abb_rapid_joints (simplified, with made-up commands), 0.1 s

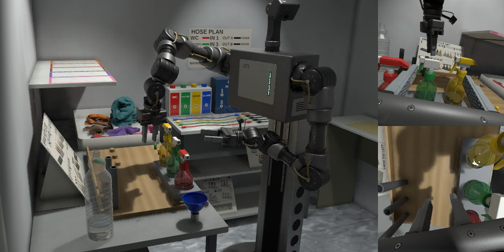R joints 110 -1 -125 74 -71 25 72, 595 -111 225, 2 -17 -99, -100 1 -2, 34. L joints 1 11 -78 130 53 -16 -21, 371 -37 222, 88 -47 9, -47 -88 0, 86. Torso joints 804. Base. Camera 1287 1106 695, -56 -77 -29, -81 58 2
T_ROB_R: MoveAbsJ [110.0,-0.6,-125.1,74.3,-70.8,24.8,72.4], v10, fine, tool0;
T_ROB_R: g_MoveTo 34.1;
T_ROB_L: MoveAbsJ [0.7,11.2,-78.1,129.9,52.8,-15.7,-21.0], v10, fine, tool0;
T_ROB_L: g_MoveTo 85.6;
Set_torso [804.1];
Set_base [0.0,0.0,0.0];

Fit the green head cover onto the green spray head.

T_ROB_R: MoveAbsJ [109.7,1.8,-128.2,77.5,-70.4,21.0,67.2], v300, fine, tool0;
Set_base [-0.2,0.0,0.0];
